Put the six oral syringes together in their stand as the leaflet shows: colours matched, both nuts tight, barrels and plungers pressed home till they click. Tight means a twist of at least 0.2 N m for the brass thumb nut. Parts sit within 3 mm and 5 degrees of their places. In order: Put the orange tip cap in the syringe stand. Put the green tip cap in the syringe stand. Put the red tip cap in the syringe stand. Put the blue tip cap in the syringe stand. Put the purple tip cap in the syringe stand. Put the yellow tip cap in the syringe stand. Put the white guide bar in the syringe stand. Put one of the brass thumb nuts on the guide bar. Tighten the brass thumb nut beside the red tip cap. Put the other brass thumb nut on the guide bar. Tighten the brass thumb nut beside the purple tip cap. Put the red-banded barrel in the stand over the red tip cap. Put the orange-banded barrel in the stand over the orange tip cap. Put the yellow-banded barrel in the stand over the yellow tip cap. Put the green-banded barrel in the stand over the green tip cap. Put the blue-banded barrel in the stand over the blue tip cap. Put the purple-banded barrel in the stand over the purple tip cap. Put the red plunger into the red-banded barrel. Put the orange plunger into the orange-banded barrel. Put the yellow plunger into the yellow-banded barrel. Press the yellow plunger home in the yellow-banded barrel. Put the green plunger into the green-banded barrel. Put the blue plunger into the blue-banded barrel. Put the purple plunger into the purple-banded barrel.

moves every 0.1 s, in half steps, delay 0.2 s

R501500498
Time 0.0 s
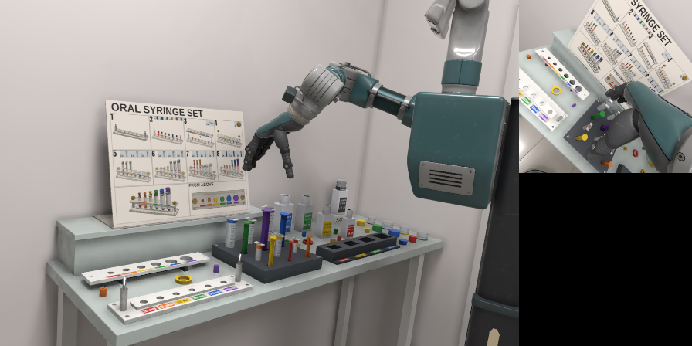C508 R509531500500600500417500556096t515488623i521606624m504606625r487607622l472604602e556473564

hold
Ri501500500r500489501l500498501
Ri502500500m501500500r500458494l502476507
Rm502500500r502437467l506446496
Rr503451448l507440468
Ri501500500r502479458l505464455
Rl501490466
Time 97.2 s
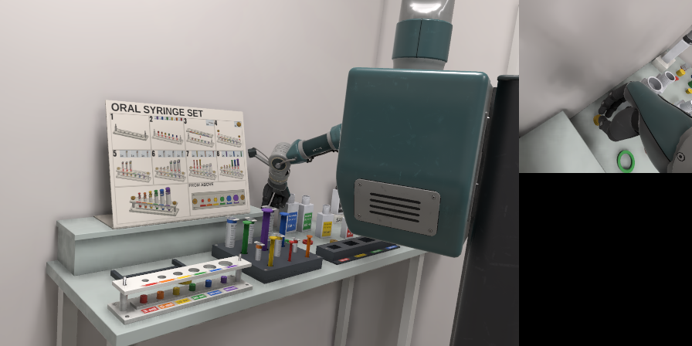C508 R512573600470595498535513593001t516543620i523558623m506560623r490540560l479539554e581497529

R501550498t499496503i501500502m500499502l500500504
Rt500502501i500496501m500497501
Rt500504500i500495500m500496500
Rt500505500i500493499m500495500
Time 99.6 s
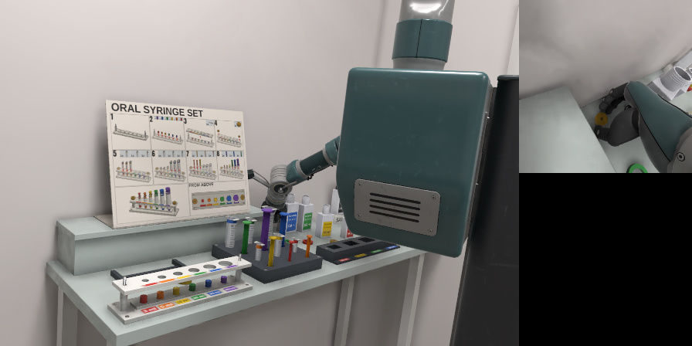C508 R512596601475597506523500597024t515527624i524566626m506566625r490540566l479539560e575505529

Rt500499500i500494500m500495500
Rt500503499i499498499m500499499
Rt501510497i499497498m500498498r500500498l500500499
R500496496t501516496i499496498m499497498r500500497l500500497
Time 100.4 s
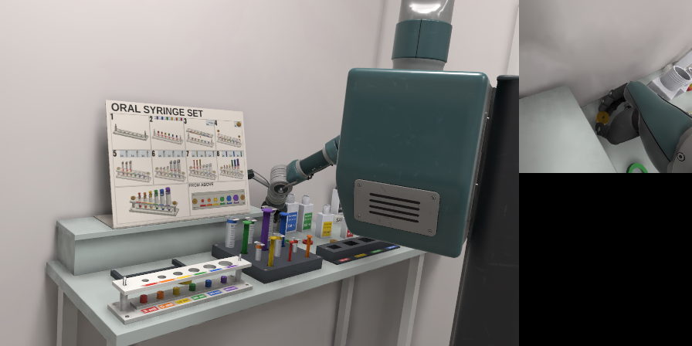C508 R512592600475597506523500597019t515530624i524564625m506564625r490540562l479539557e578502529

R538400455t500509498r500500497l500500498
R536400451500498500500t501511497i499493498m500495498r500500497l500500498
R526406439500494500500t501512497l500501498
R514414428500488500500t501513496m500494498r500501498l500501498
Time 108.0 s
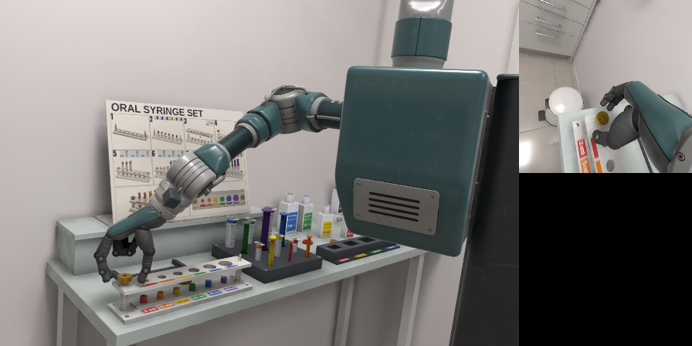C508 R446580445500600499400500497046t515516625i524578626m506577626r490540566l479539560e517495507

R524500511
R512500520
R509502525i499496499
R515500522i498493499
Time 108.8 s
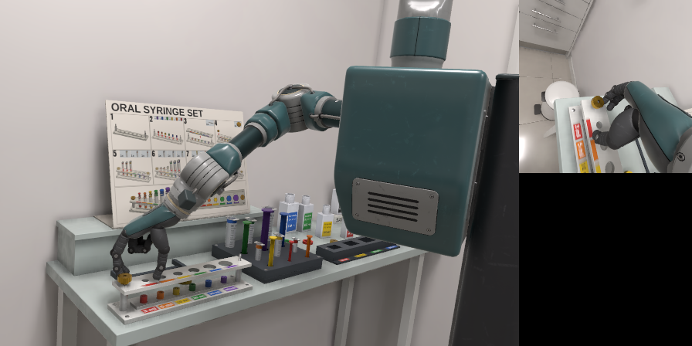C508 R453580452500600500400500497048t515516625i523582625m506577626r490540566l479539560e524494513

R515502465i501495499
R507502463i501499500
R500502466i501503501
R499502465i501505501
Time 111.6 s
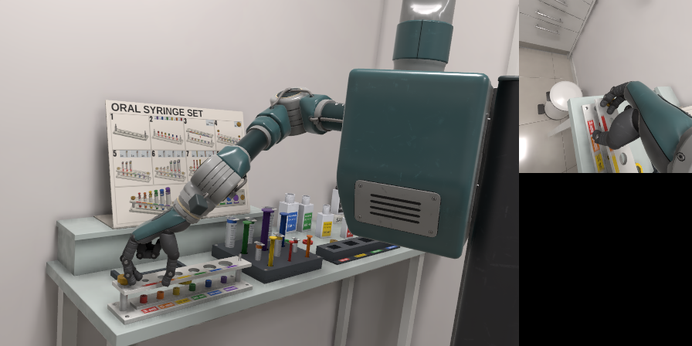C508 R457580442499600500400499498041t515516625i525578626m505566623r490540566l479539560e518496508

R473506512m502517504
R479502522m501512502
R491498525m500504500
R497498521m499496499
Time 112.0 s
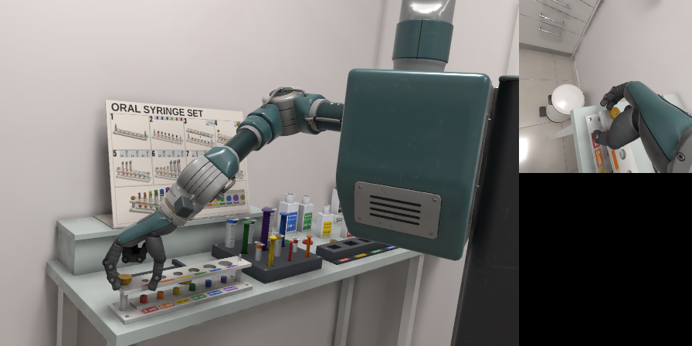C508 R451581442500600500400500496050t515516625i524577626m508585627r490540566l479539560e517496507

R500500512m498492499
hold
Ri499498499m499495499
Rm500495499
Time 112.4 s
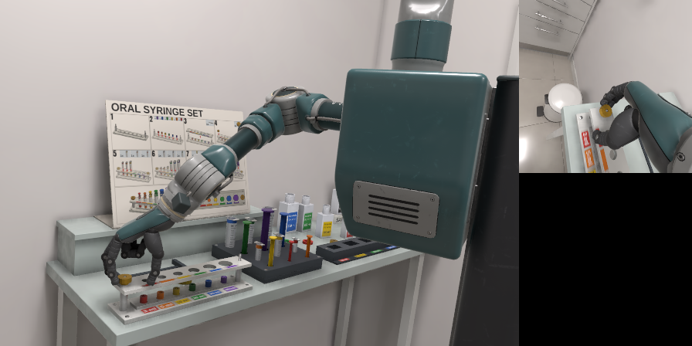C508 R450580445500600500400500496049t515516625i525579626m506581626r490540566l479539560e519496509

Rm500495499
Rm500495499
Ri498497500m500495499
Rm500495499
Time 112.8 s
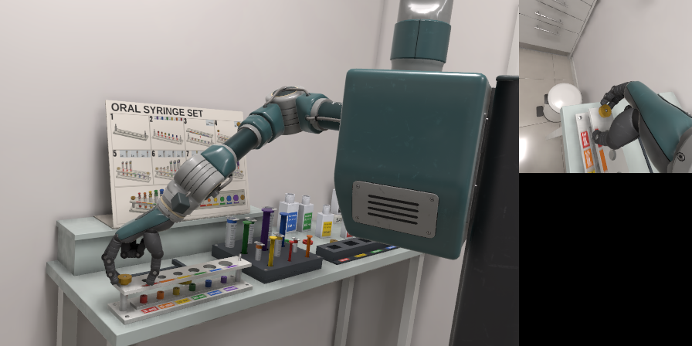C508 R450580445500600500400500496048t515516625i524579625m506580626r490540566l479539560e519496509

Rm500494499
Ri499496500
hold
R505500498i499495499m500494498
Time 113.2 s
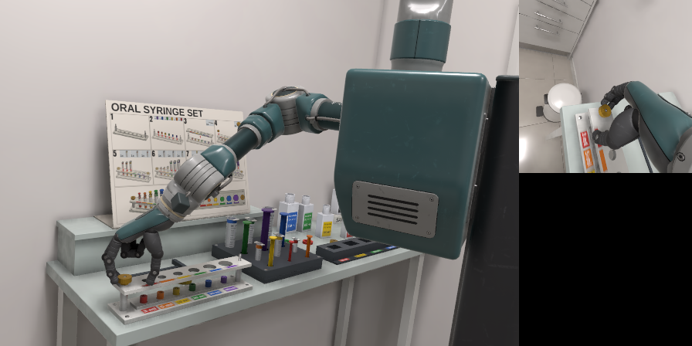C508 R450580445500600500400500496048t515516625i523579626m506578626r490540566l479539560e519496509

hold
R504500505
R505498516i499494500
R509498525
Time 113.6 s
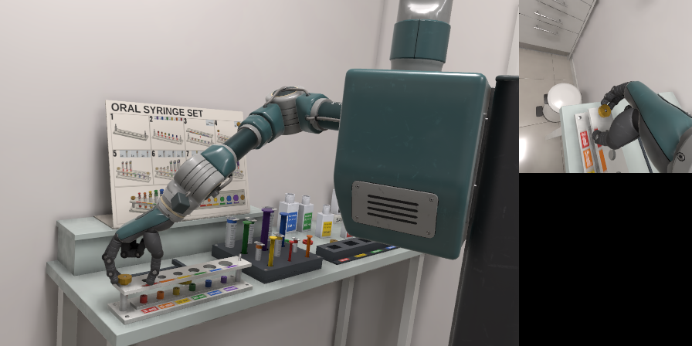C508 R450580446500600500400500496047t515516625i524579625m506577625r490540566l479539560e519496509

R515500527i499492499m500498500
R522500519i499490499m500503501
R528500504i500490499m500504502
R528500490i500491499m500504501
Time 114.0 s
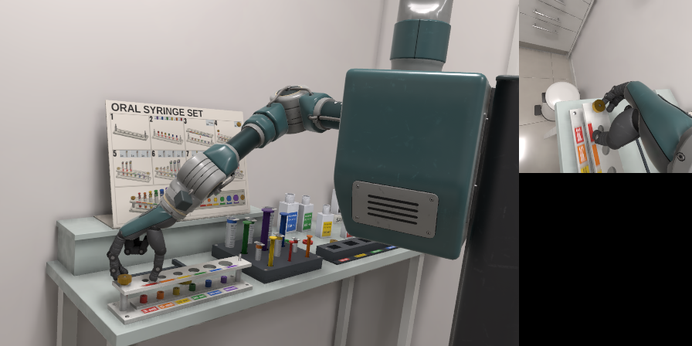C508 R452580451500600500400500497046t515516625i523580625m506573624r490540566l479539560e523495512

R523500478i500497499
R515502472i501500500
R508502468i501503501
R502502467i501505501
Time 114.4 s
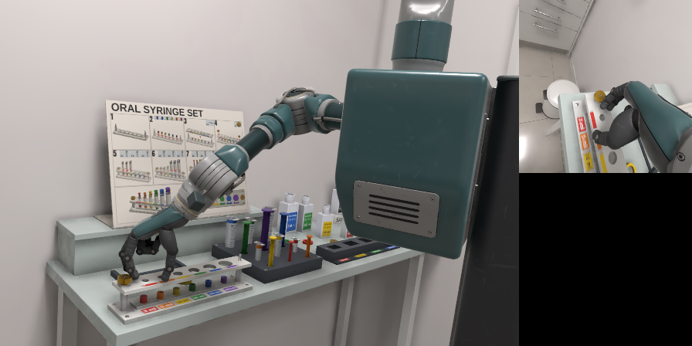C508 R457580450500600500400500497043t515516625i522570624m506577625r490540566l479539560e524496513

R499502465i501507501
R494502460i502508501e473496478
R488502459i501507501m502506502e475500479
R479504468m502511503e478504481
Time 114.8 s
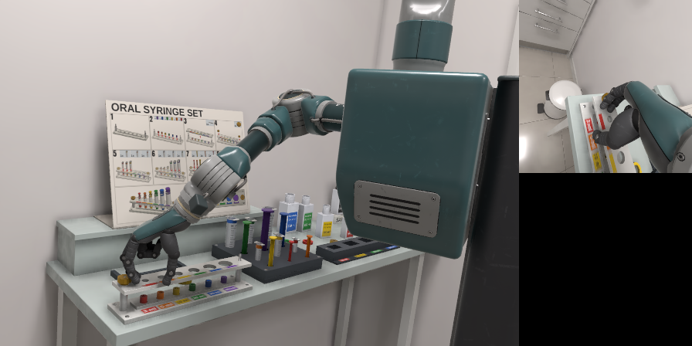C508 R458580444499600500400499498041t515516625i524575625m504569623r490540566l479539560e520496510

R471506486i499500500m503515504
R469506506m502516504
R477504522m501514502
R488500526
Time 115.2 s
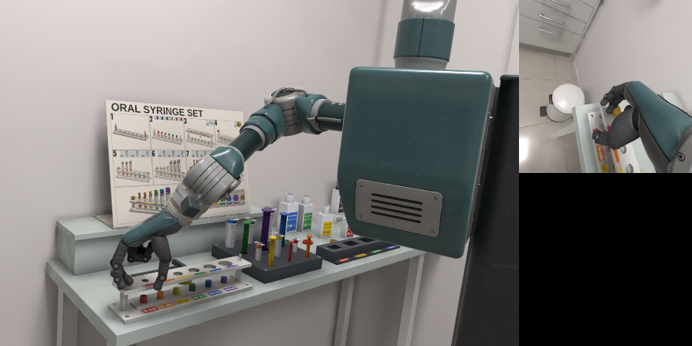C508 R453580439499600500400499496046t515516625i524578626m507576626r490540566l479539560e516497506

R495498525m499499499
R501498523m499494499
R499498527i500499500m499493499
R505500528
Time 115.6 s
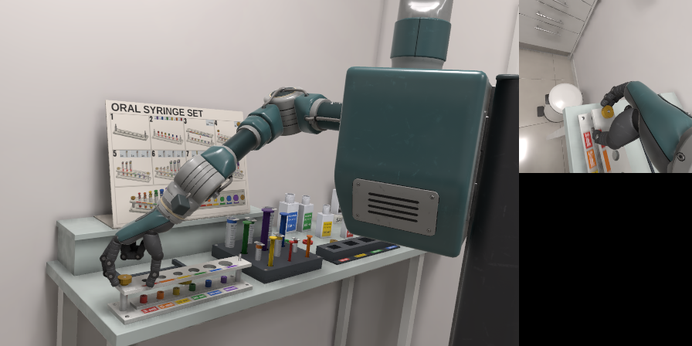C508 R451580445500600500400500496050t515516625i524580626m507582626r490540566l479539560e519496509

R512502527i499495500
R522502519i499493499
R529500505i499492499
R528500490i500492499
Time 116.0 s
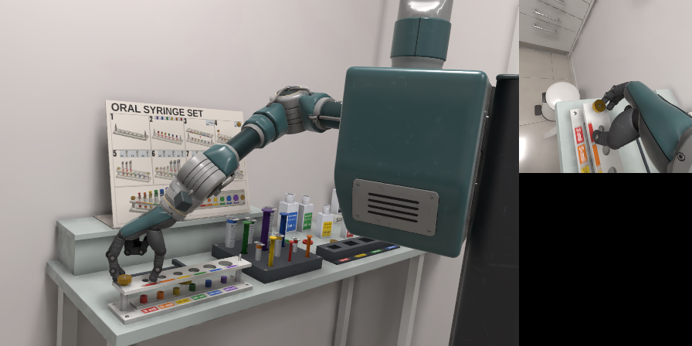C508 R452581451500600500400500497049t515516625i524581626m507578625r490540566l479539560e523495512

R523500478
R516502470i501497500
R509502462i501499500
R503500461i501503501
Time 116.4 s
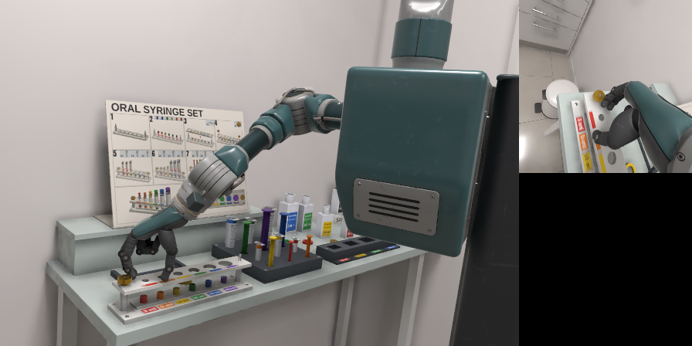C508 R457580451500600500400500497045t515516625i522573625m507578625r490540566l479539560e524496513

R500500463i502505501
R494502460i502506501
R488504459i501506500m502506502
R479504468i500503500m502511503
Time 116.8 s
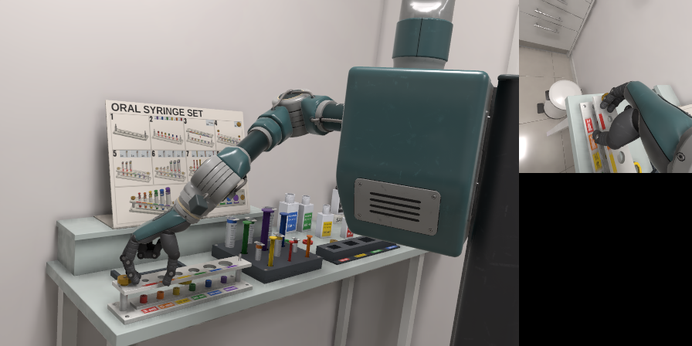C508 R458580444499600500400499498041t515516625i524575625m505569623r490540566l479539560e521497510

R472506485i499501500m502515504
R470506504m502516504
R475504521m501515503
R486500526m500508501
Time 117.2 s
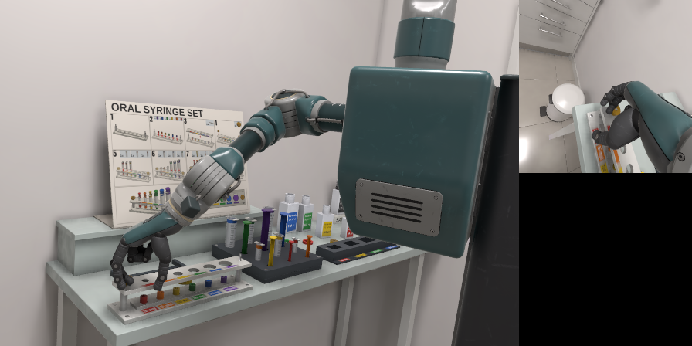C508 R454580439499600500400499496045t515516625i524578625m507575625r490540566l479539560e517498507

R495498525t500502500i500499500m499505500
R490498515i500497500m499495499
R470500504i500499500m499496499e488494489
R467500498t501508499i499495500m499496499r500500499l500500499e482492483
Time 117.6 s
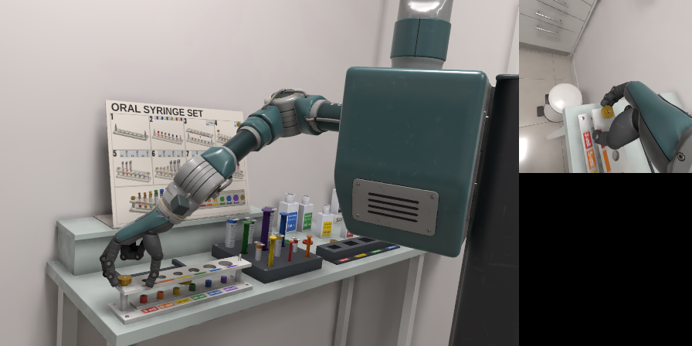C508 R450581445500600500400500496049t515518625i524578626m507586626r490540566l479539560e518497509

Rt502521495i499490498m499492498r500500497l500500497
Rt502528492i499485497m499487497
Rt499493501i500503500m500496500r500500501l500500501
Rt499490502i501507502m500499502
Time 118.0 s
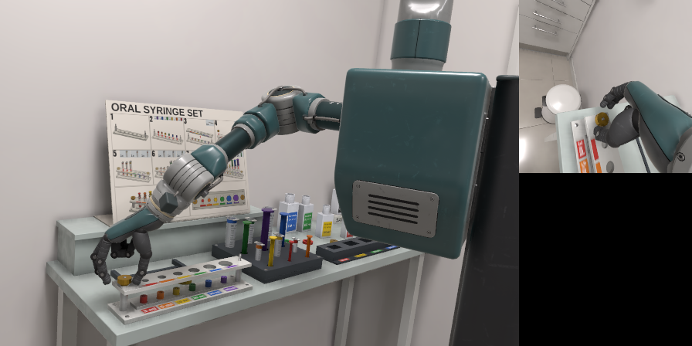C508 R446581445500600500400500496031t516527623i523569624m506577624r490540564l479539558e516496506

R507498499t499483502i501512502m500505502
R530500498t500491500i500506500
R535498508t500497500i500503500
R522500519
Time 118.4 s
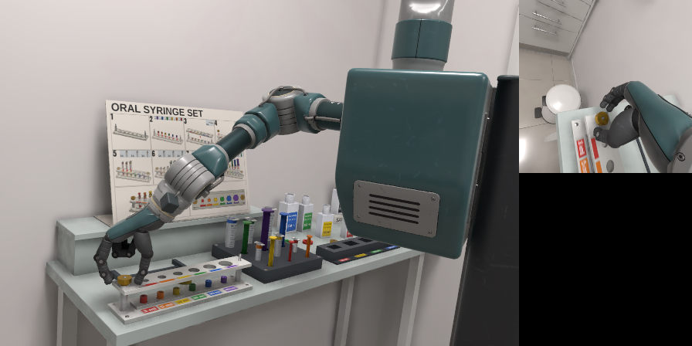C508 R447581445500600500400500496045t515517625i524576626m506576626r490540566l478539559e518496508

R512500525i500497500
R513502526
R520502518i498491499
R527500505i498490499
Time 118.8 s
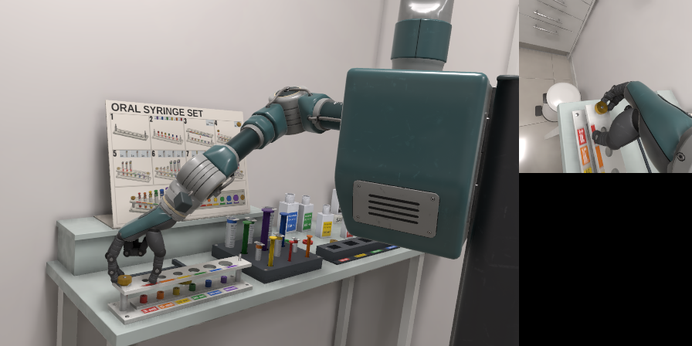C508 R451581450500600500400500497050t515516625i525584626m506578626r490540566l478539559e522495511

R530500491i499489499
R526500478
R522502473i501498500
R520502472
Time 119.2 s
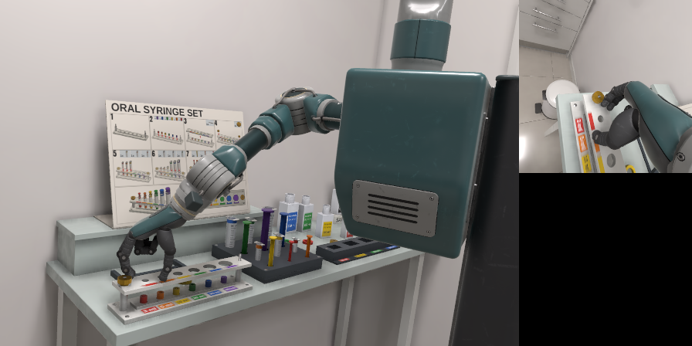C508 R457581451499600500400499497044t515516625i522572625m506578626r490540566l478539559e525496513

R508500461i501503501
R486500438i501503501
R464502446i500503500
R439504487t500501500i500500499m502506502
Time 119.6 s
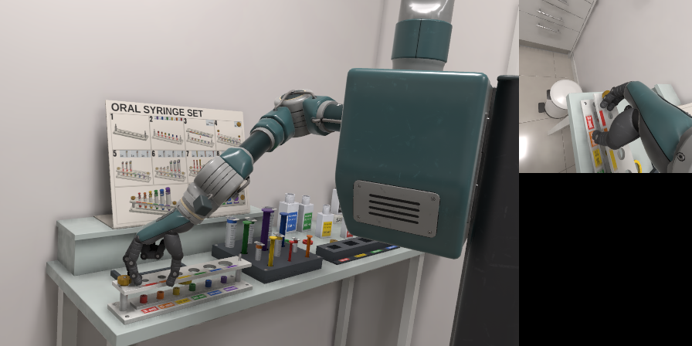C508 R459580445499600500400499497043t515516625i524574625m504573625r490540566l478539559e521498510

R436504524t500503500i500499500
R453502540m500508502
R475500534m499505501
Rm500501500
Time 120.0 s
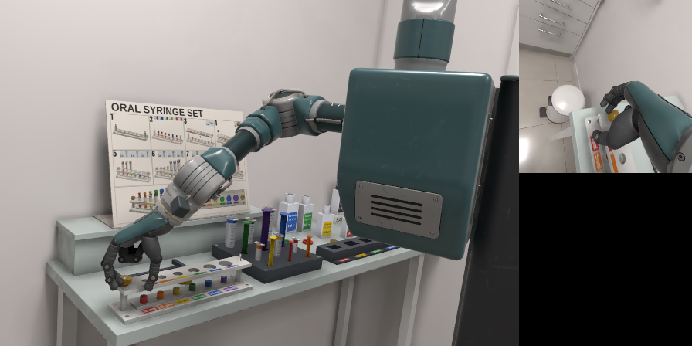C508 R447581443500600500400500496042t515518625i524575626m507575625r490540566l478539559e517497507

Rm500499500
hold
hold
Rm500499500
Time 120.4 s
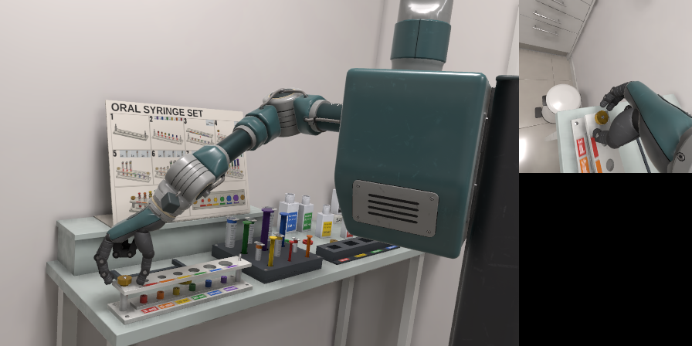C508 R446581445500600500400500497042t515519625i524575626m506576626r490540566l478539559e517497507

Rt500503500i500497500m500496500
R499500497t500505499m500497499
R497500496t500512498i499494499m500495498r500500498l501500498
Rt500504500i500495500m500495500r500500501l501500500
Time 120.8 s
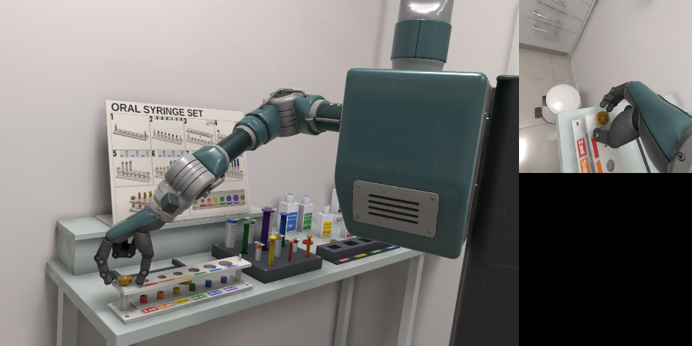C508 R446581445500600500400500497037t515521624i524573626m506573625r490540566l478539559e517497507

Rt500502501i500495500r500500501l500500501
Rt500496501i500496500m500497501
Ri500495500m500495500
Ri500495500m500495500
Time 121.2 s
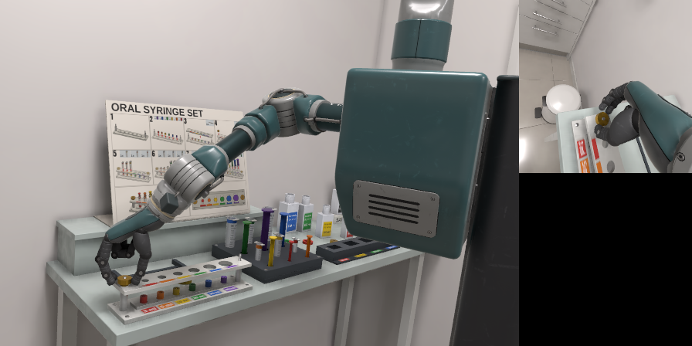C508 R446581445500600500400500496028t515524625i523566625m506567625r490540566l479539560e517497507

Ri500495500m500495500
Ri500495500m500495500
Ri500499500m500495500
Rt500508499i499497499m500498499r500500499
Rt501517496i499493497m499494496r500500497l501500498
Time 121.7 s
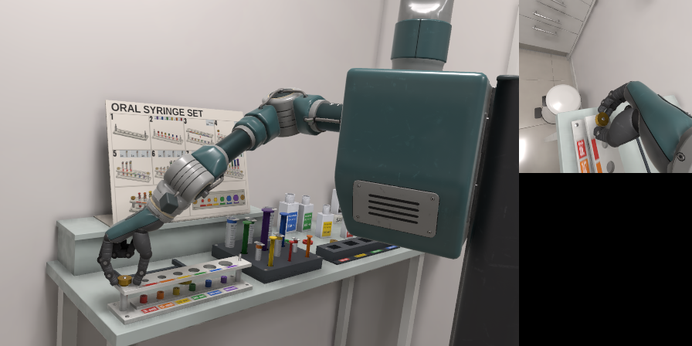C508 R446581445500600500400500497024t515523625i524561626m506561626r490540566l478539560e517497507

Rt502524493i498489496m499491495l501500497
R502500496500506500500t502519494r500500497e494494494
R501500498500530500500t501514496i499491497m500493497r500500497l501500497e486508488
R501500498501554498500i499491497r500500497
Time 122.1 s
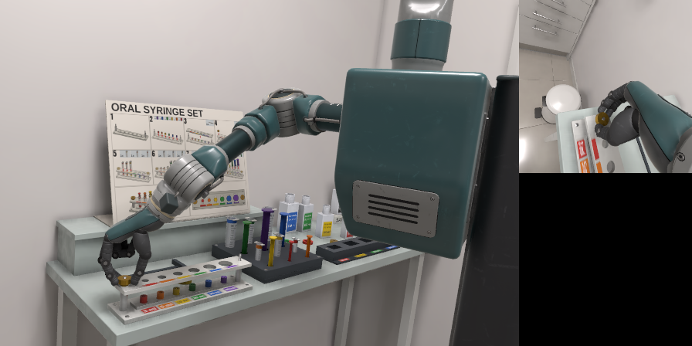C508 R446581445500600500400500498018t515528624i523560625m506561625r490540563l479539557e516497506

R501500498501564498500r500500497l500500498
R501500498500566500500t504515496m500492497r500500497l500500498
R501500498500568500500t506518495i498491497m500491496l500500498
R501500498501564498500t507520494i497490496m499489495r500501498l500501498
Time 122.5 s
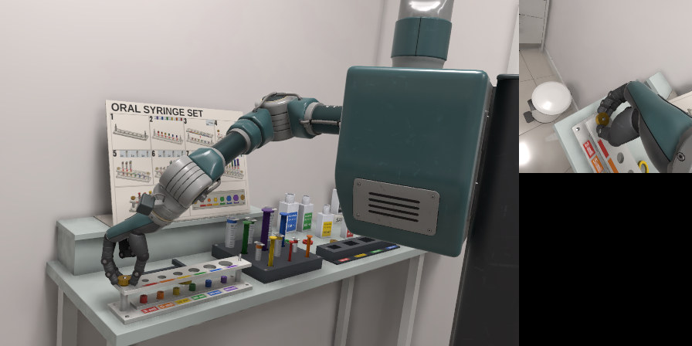C508 R446581445500600499408500540018t512528624i524559625m506561625r491540559l479539554e511501501

R501500498501548498500t508521493i497490496l500501498
R503500499501532498500r499501499
R503500499500524500500t510521494m500488495r499501499l500501499
R501498498500492500500
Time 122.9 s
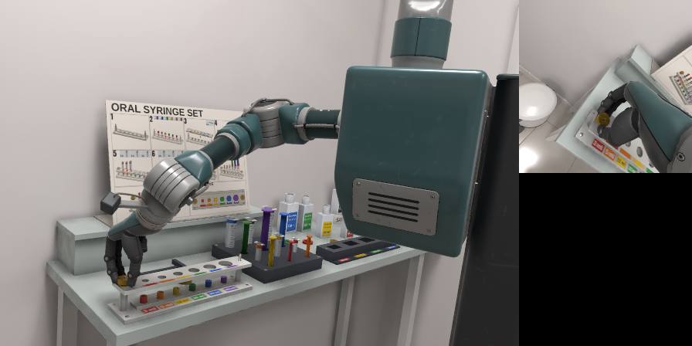C508 R446581445500600500428500570017t510528623i524558625m506561625r490541557l479540552e506504495

hold
Rt511522493r500501499
hold
hold
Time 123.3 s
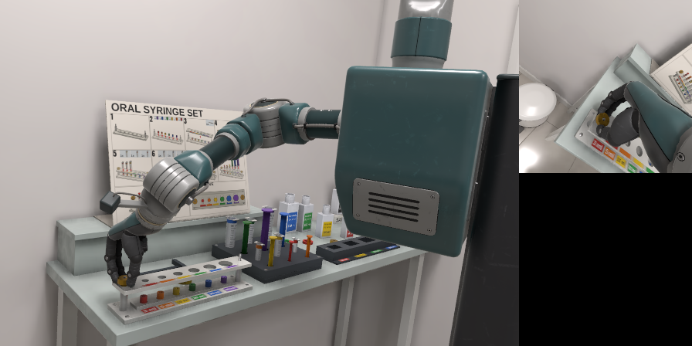C508 R446581445500600499426500567018t512527624i524559625m507561625r490542556l478541551e507504495

Rt505513497i499494498m499494497
Rt500501500i500499500m500499500
Rt500499500i500501500m500501500
Rt501499500i500502500m500501500
Rt501498500i500502500m500502500
Rt501498500i500502500m500502500
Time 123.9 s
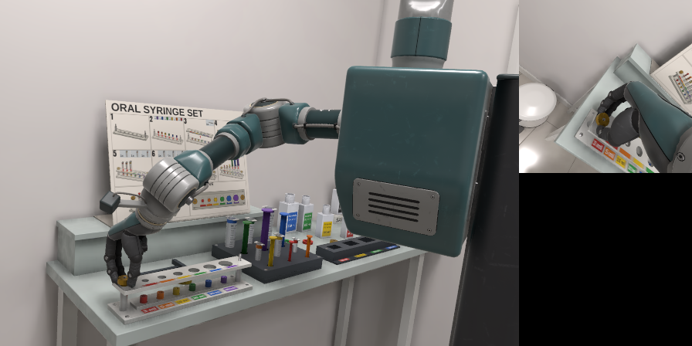C508 R446581445500600499426500567021t511526624i524560625m506563625r490542556l478541551e507504495

Rt502493500i500510500m500509500r500499502l500499502
Rt502493500i500512500m500511500r500498506l500499503
Rt502496500i500510500
Rl501499505
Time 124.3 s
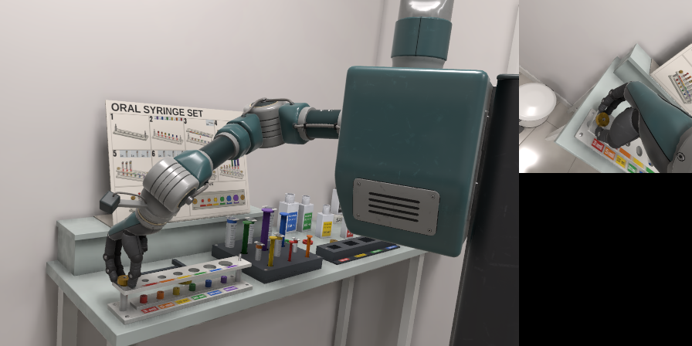C508 R446581445500600499426500567039t514519624i524571625m506573625r490540560l478540554e507504495

Rr500500502
Rr500500502l501499504
R502500496500484500500r500500502l500500502
R502500496502454501500r500500502
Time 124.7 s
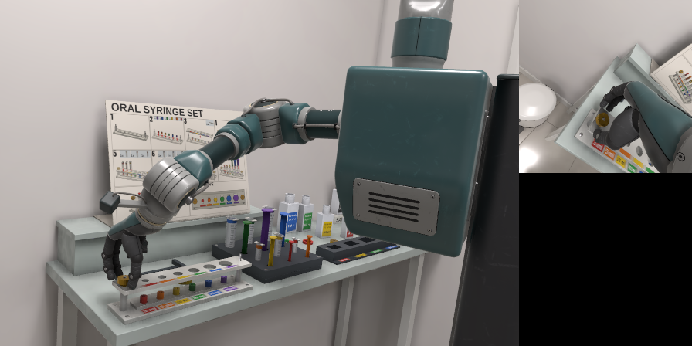C508 R446581445500600499426500567041t514518624i524574625m506575625r490540563l479539558e507504495

R501498498501428503500r500500502l500500501
R501498498499418502500
R503498499499434502500
R501498498499464502500
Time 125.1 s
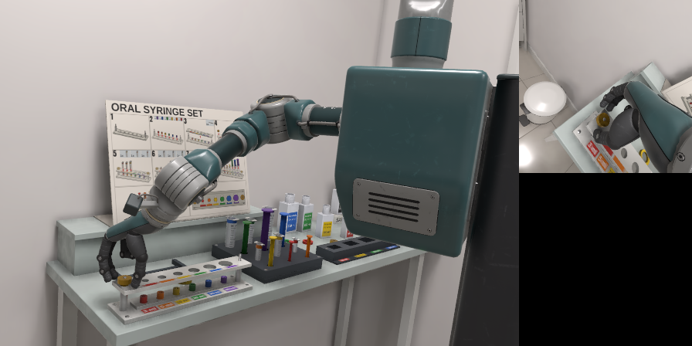C508 R446581445500600500403500522041t514518624i524574625m506575625r490540566l479539560e513500503

hold
hold
hold
R501498498502500501500
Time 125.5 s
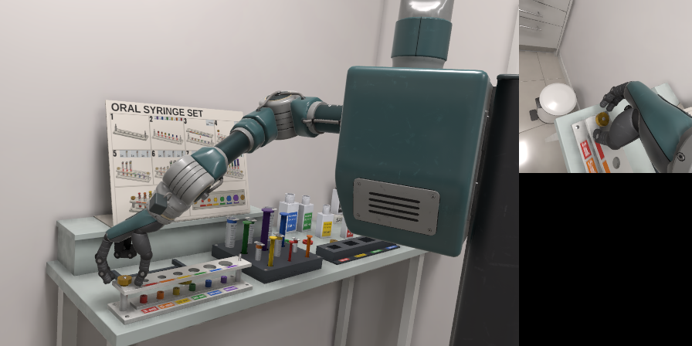C508 R446581445500600499401500513041t514518624i524574625m506575625r490540566l479539560e515499505

R504498497t501507499i499497500m500496499r500500499l500500499
Rt501502500i500499500m500498500r500500501l501500500
Rt500504500i500496500m500495500
Rt500502501i500496501r500500501
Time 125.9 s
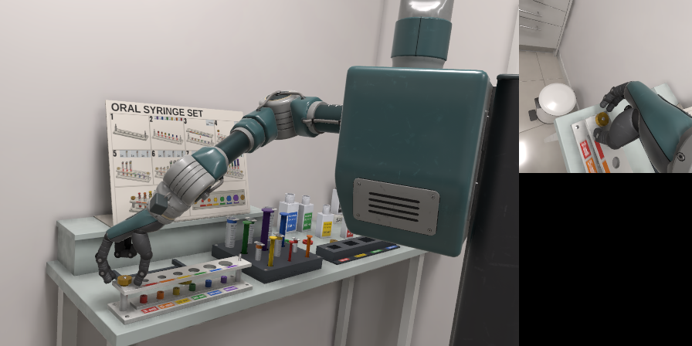C508 R446581445499600500401499513036t515522624i524572625m506573625r490540566l479539559e515499505

Ri500496500m500495500
Rt500503500i500495500m500495500
Rt500504500i500494500m500495500
Rt500504500m500495500
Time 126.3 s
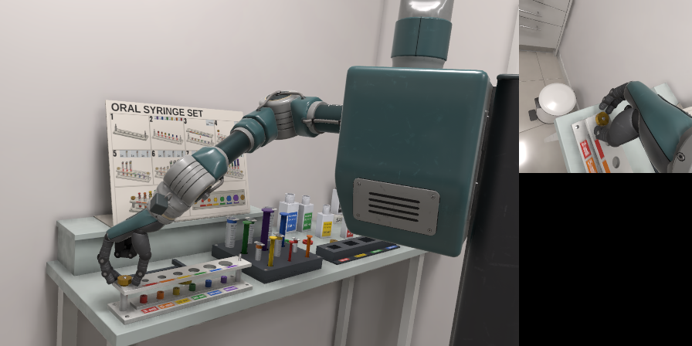C508 R446581445499600500401499513028t515524624i524568625m506567625r490540566l479539560e515499505

Rt500504500i500494500m500495500
Rt500499500i500494500m500495500
Rt500502500i500498500m500499500
Rt501516496i499494497m500494497r500500498l500500499
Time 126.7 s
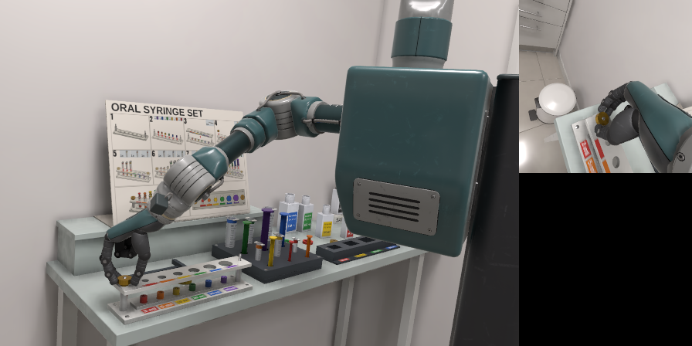C508 R446581445499600500401499513021t515526625i524561626m506562626r490540566l479539560e515499505

R501500498500504500500t503529490i498488495m499489494r500500497l500500497
R501500498500514500500t504535485i497484493m499485492r500500497
R499500497500524500500t504533486r500500497l501500497
R498500499500530500500i496484494m499483493r500500497
R500498500500532500500t507533486m499483492r500500497l500500498
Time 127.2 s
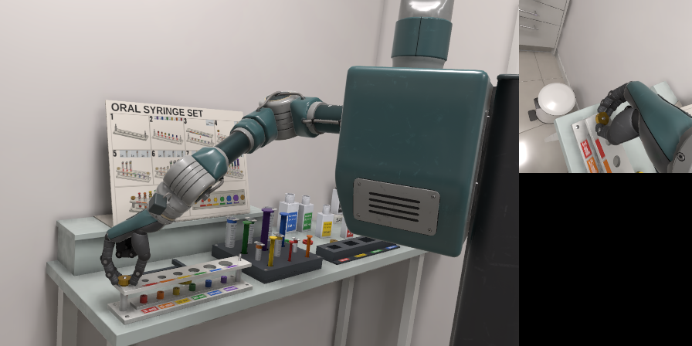C508 R446581445499600500402499519017t513530624i525560625m506562625r490540563l479539557e514500504

R500500500501532498500t509533486r500500497l500500498
R499500502501532498500
R501500503502534501500r500501497l500501498
R503500504502534501500
